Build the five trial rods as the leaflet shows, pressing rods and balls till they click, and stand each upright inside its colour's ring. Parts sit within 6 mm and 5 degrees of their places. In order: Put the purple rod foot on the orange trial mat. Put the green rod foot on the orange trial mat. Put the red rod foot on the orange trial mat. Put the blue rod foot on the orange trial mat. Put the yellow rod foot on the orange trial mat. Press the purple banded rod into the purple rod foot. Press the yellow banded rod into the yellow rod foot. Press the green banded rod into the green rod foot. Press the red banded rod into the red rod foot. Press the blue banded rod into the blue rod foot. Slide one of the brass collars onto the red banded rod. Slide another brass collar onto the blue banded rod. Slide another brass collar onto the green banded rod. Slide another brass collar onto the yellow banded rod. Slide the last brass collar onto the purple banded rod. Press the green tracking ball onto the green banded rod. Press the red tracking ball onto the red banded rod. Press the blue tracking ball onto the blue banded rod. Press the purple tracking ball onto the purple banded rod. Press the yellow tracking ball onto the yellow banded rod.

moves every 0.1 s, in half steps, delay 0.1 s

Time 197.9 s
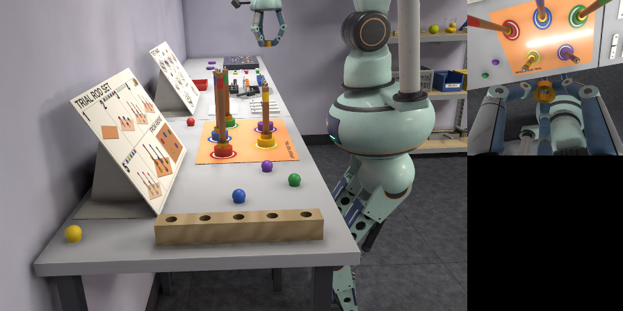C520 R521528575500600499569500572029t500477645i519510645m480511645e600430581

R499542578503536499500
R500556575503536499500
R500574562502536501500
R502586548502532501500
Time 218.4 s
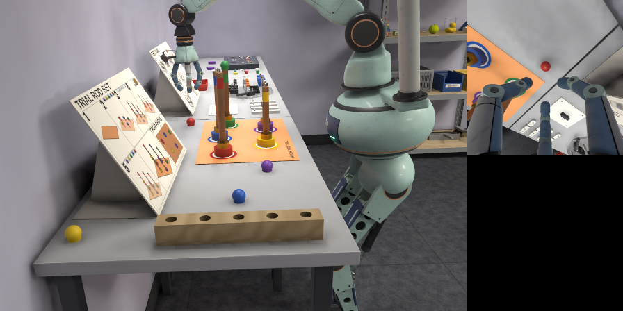C520 R454570624501600500483500599048t500468647i527516647m473516647e526468600

R501580498
R501556498
R500528500
hold
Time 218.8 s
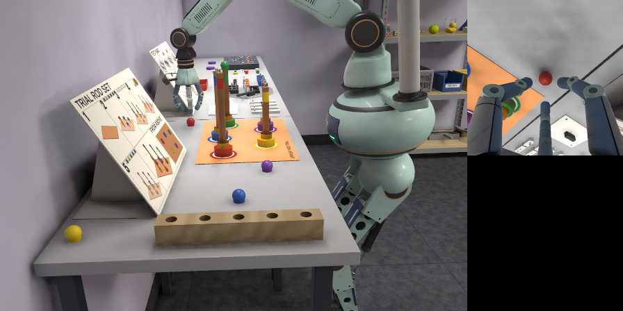C520 R454590623501600500483500599048t500468647i527516647m473516647e520477601

R500500500
hold
hold
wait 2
R500514500
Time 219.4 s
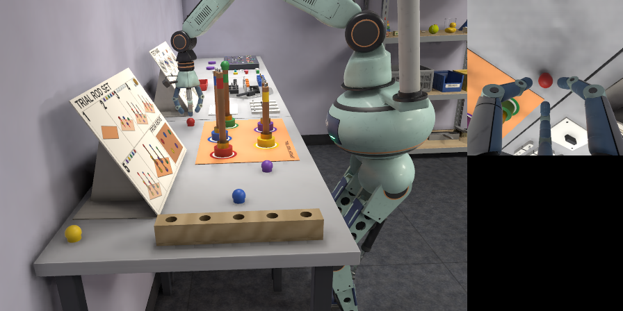C520 R454592623500600500483500599048t500468647i527516647m473516647e520477601

R501528498t500502500i499499500m501499500
R501534498t500508498i490495497m509494497
R500530500t500504500i497499500m503498500
R500526500t500509497i489494496m511493496
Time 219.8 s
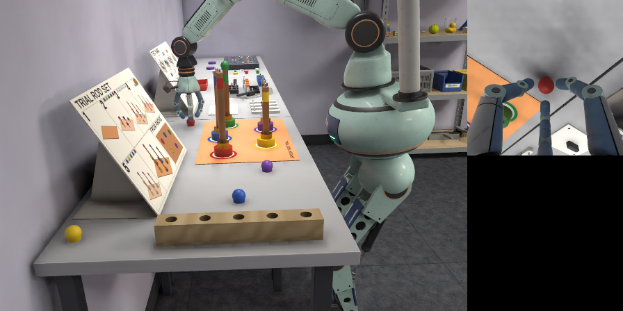C520 R454597623500600500483500599038t500473646i523513646m477513646e518480602

R502520501t500499501i502501501m498501501
R500510500
Ri506503502
hold
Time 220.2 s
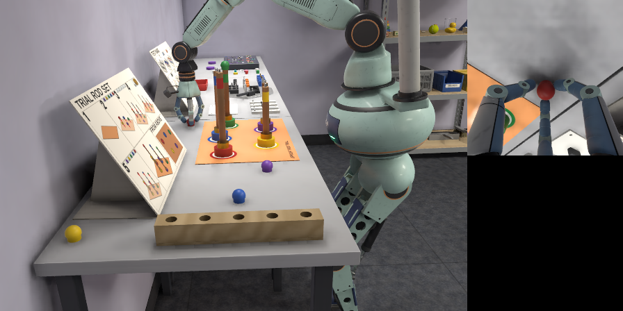C520 R454601623500600500483500599037t500473647i522513646m477513646e517483602

Rt500506500i495497500m505498500
Rt500512500i490494500m510494500
Rt500513500i489494500m510494500
Rt500502499i497499499m502499499
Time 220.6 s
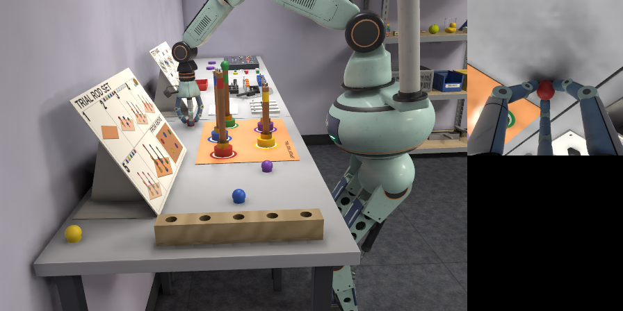C520 R454601623500600500483500599029t500479647i520511647m480512647e517483602

Rt500510493i485492491m515492491
Rt500520487i473485481m527485481
Rt500525484i469482476m532482476
Rt500524486m531483477
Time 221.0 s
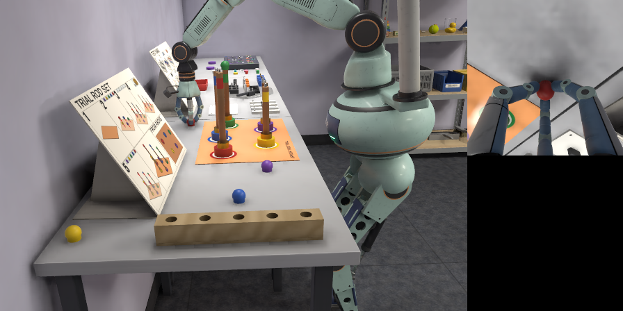C520 R454601623500600500483500599024t500481646i517510646m482510646e517483602

Ri470483478m530483478
Rt500522487
Ri471483478
R500498500
R501482498
R503464493
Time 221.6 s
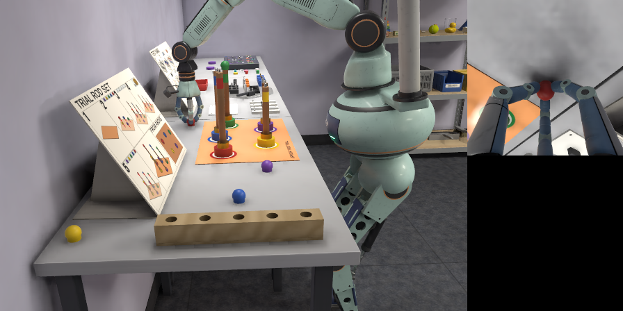C520 R454600623500600500483500599023t500482645i517510646m482510646e517482602

R509444476
R516432457
R518420447
R517414442
